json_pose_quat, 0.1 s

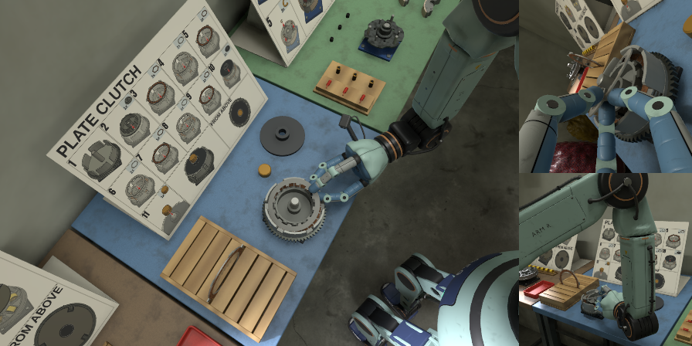R 368 109 80, 20 97 -16, -2 -16 -99, 5, tips 0 -11 147, 8 7 146, -8 7 146. Base. Camera 219 334 747, 34 -22 -91, -64 -77 -6
{"arm": {"position": [0.368, 0.109, 0.080], "rotation": [0.643, -0.759, 0.073, -0.073], "gripper": 0.005, "thumb": [0.000, -0.011, 0.147], "index": [0.008, 0.007, 0.146], "middle": [-0.008, 0.007, 0.146]}, "base": [0.000, 0.000, 0.000]}

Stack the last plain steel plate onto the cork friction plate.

{"arm": {"rotation": [0.642, -0.759, 0.072, -0.073], "gripper": 0.012, "thumb": [0.000, -0.015, 0.147], "index": [0.011, 0.007, 0.146], "middle": [-0.011, 0.007, 0.147]}}
